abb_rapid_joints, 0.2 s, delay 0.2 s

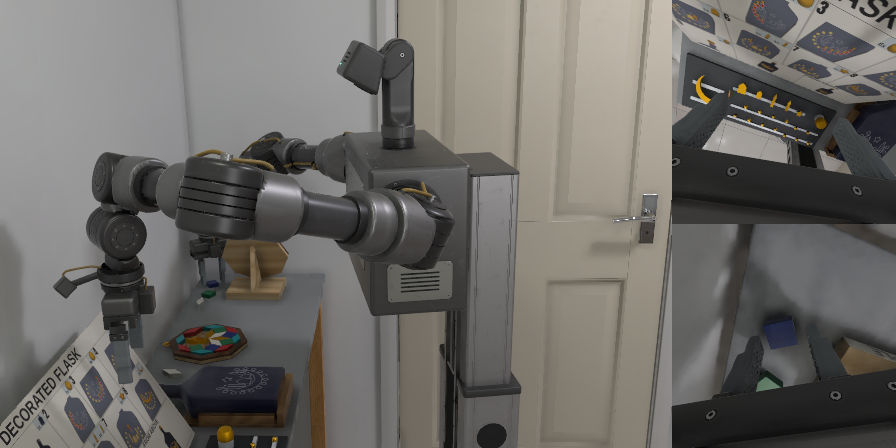R joints 83 61 -117 48 -62 18 151, 470 -689 24, 0 0 -100, -93 -38 0, 46. L joints 115 37 -108 100 -84 19 151, 532 291 270, 0 0 -100, 0 -100 0, 110. Torso joints 805. Base. Camera 309 1408 814, -9 -95 -29, -99 10 -3
T_ROB_R: MoveAbsJ [82.8,60.7,-116.6,48.3,-62.0,18.4,150.8], vmax, fine, tool0;
T_ROB_R: g_MoveTo 45.6;
T_ROB_L: MoveAbsJ [114.8,36.8,-108.2,100.0,-83.7,18.8,151.1], vmax, fine, tool0;
T_ROB_L: g_MoveTo 110.0;
Set_torso [804.9];
Set_base [0.0,0.0,0.0];

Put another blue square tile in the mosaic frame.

T_ROB_R: MoveAbsJ [82.3,60.4,-116.5,47.8,-61.6,18.6,150.7], vmax, fine, tool0;
T_ROB_R: g_MoveTo 23.6;
